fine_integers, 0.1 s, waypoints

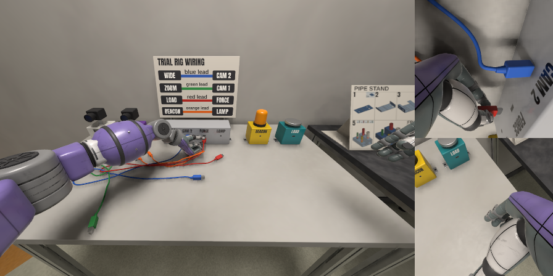R 419 -344 242, 5 66 -75, 61 -62 -50, 96, tips 15 -12 123, 21 106 124, 4 106 125, -13 107 122. L 734 26 50, 62 -78 -6, 12 2 99, 0, tips 13 -37 124, 16 -56 126, 7 -44 65, -10 -42 58. Base. Camera 203 1 391, 85 1 -52, 1 -100 0
41855,-34428,24220,-23297,-7677,-3496,9600,1496,-1205,12306,2111,10568,12423,395,10636,12531,-1255,10673,12161,73383,2582,5029,15282,6247,4295,0,1329,-3698,12435,1648,-5587,12635,653,-4423,6515,-1014,-4230,5751,0,0,0

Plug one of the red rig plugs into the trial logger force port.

41896,-34379,24197,-23304,-7757,-3553,9600,1492,-1200,12307,2112,10562,12425,393,10631,12533,-1256,10666,12164,73427,2564,5049,15304,6188,4249,0,1616,-4494,12192,1769,-4664,12340,651,-4403,6443,-1015,-4235,5650,-13,-41,1
